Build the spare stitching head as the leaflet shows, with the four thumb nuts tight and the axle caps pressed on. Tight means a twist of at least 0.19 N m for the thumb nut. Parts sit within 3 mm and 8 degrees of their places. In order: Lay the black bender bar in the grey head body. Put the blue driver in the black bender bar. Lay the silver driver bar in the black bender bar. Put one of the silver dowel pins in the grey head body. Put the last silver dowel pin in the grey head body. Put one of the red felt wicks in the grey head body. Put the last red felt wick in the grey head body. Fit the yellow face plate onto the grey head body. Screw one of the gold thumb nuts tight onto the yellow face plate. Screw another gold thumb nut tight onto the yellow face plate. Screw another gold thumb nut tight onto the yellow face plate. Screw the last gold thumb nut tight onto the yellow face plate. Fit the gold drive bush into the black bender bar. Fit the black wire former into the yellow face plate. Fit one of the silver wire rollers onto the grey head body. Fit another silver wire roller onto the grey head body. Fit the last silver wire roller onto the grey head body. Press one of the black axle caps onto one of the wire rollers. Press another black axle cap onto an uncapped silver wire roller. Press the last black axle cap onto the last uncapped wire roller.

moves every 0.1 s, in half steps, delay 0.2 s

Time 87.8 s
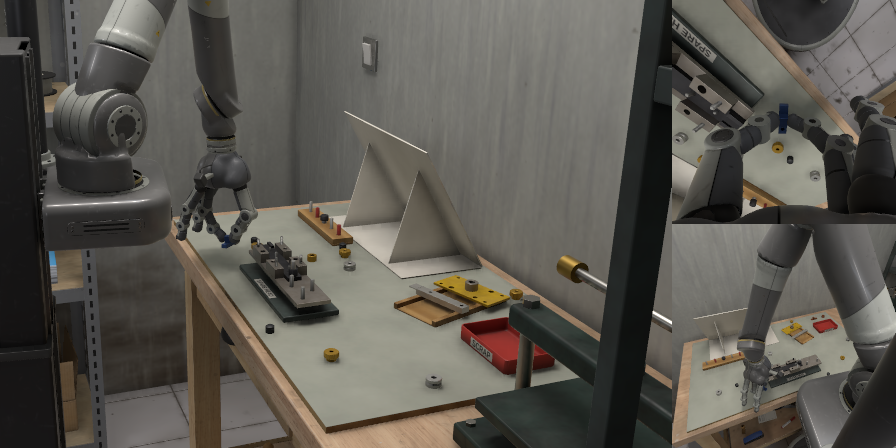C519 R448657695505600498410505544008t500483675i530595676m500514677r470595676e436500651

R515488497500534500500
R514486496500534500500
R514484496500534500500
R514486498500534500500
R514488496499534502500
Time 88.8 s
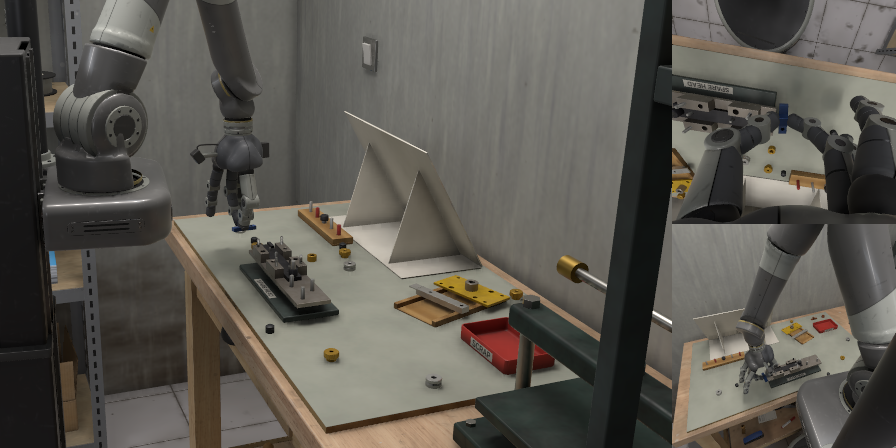C519 R457648693501600496459504591008t500483675i530595676m500514677r470595676e433497644

R512488497500534500500
R511492496500534500500
R511496496500534500500
R511500499500534500500
R510500497500534500500
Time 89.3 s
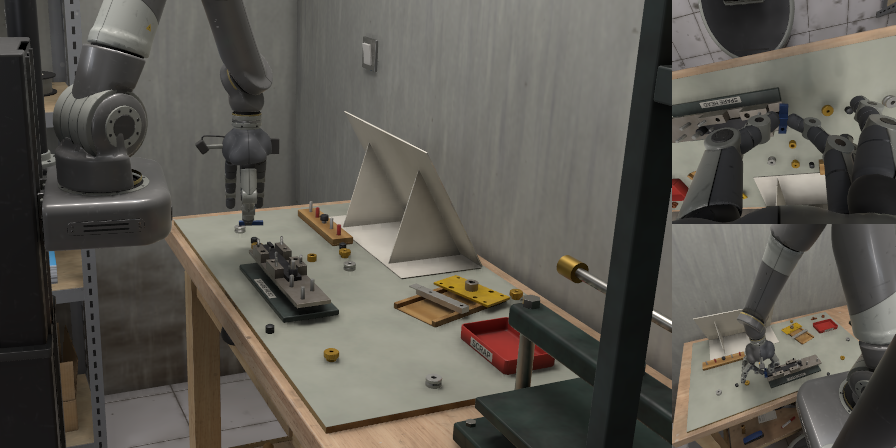C519 R461645691499600496491504600008t500483675i530595676m500514677r470595676e433496643

R510500497500534500500
R510500497500534500500
R510502497500534500500
R510502497500534500500
R510500497500534500500
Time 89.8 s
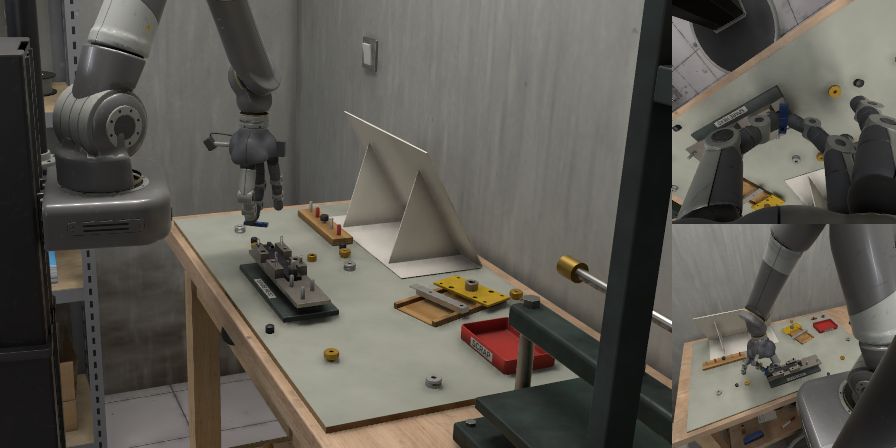C519 R464645690498600496521504598008t500483675i530595676m500514677r470595676e433496644

R510500497500534500500
R508500496500534500500
R508500496500534500500
R510500497500534500500
R510500497500534500500
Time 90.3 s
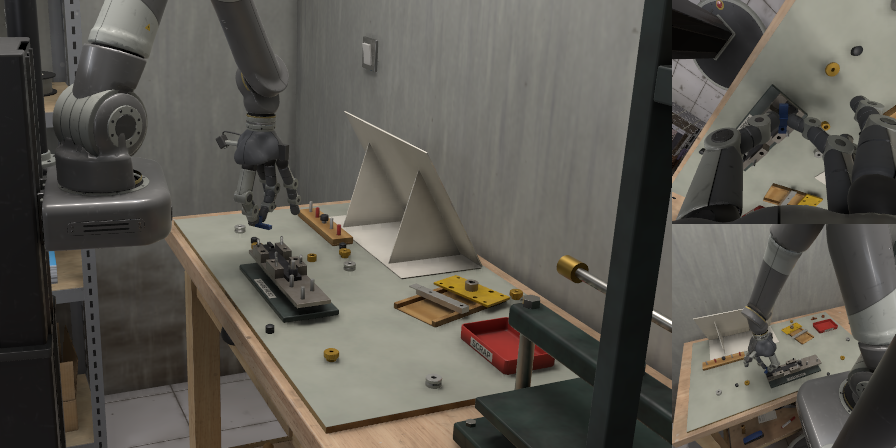C519 R467645689497600497553504585008t500483675i530595676m500514677r470595676e433497645

R510500497500534500500
R510500497500534500500
R510500497500534500500
R511500496500534500500
R510504497500532500500
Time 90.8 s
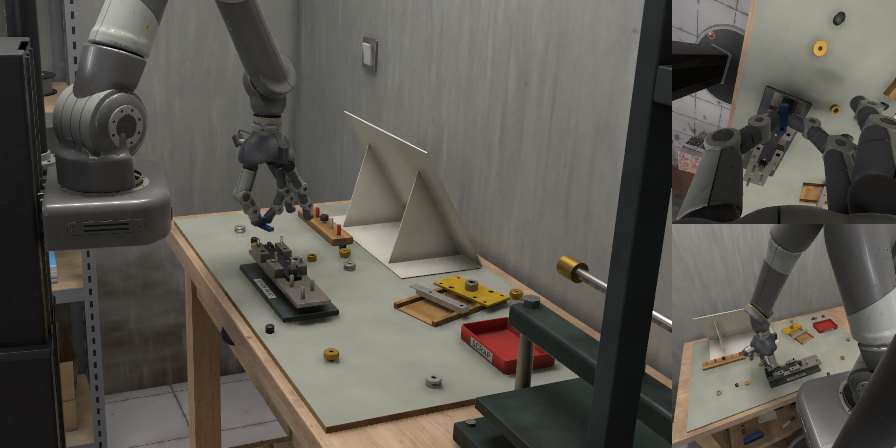C519 R470646687496600498580505560008t500483675i530595676m500514677r470595676e434497646

R507510498500528500500
R504522498500518500500
R503532500500508500500
R503528500
R500518500
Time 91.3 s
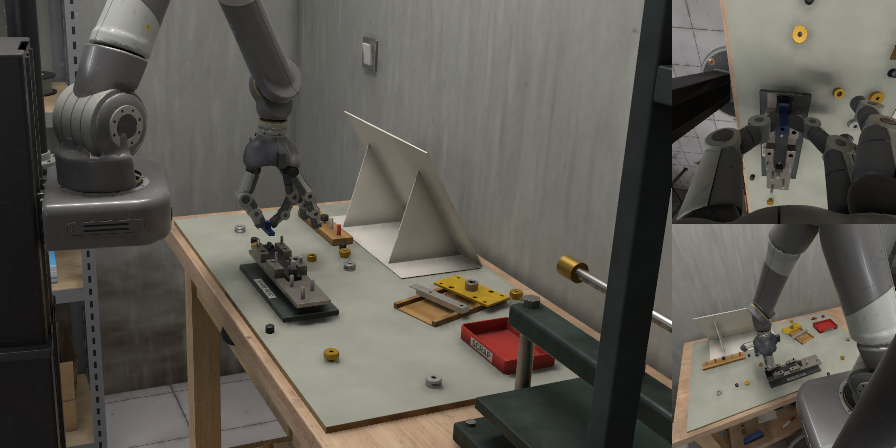C519 R471648686495600499592505539008t500483675i530595676m500514677r470595676e435499648

R498508499
hold
hold
hold
R500500500501500498500
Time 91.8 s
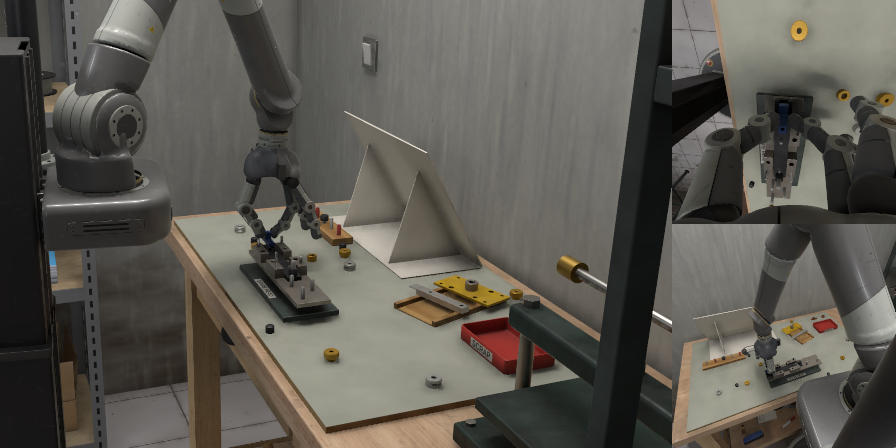C519 R472653686495600499592505538008t500483675i530595676m500514677r470595676e437501651

R498500499
R498500499501500498500
R497502500501500496500
R497502500501500496500
R497502500502500497500
R498502499502500497500
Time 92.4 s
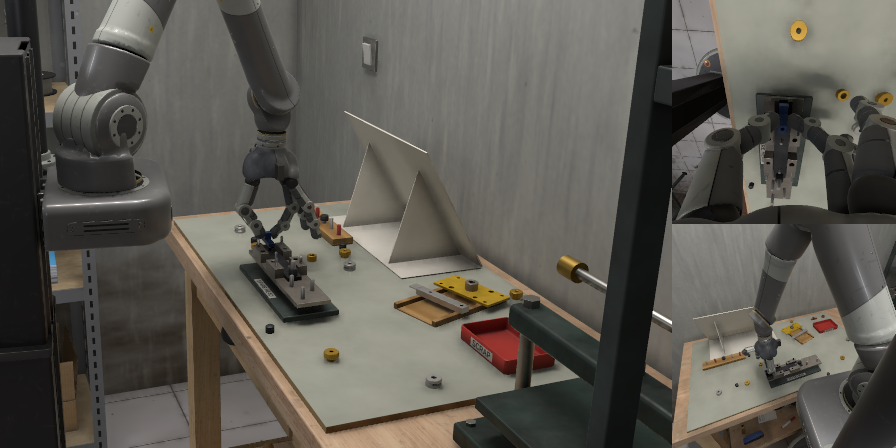C519 R471653686497600500593503538008t500483675i530595676m500514677r470595676e437501651

R500502497
R498502499500500497500
R500502500501500496500
R500502500
hold
